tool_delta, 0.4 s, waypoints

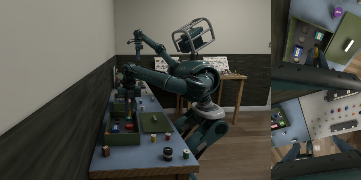R 22 81 1411, 0 100 0, -7 0 100, 110. L -31 302 736, 0 100 0, 98 0 20, 16. Base. Camera 400, 0 26 97, 100 0 0

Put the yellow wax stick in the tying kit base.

R500500500 L501499519500500500492
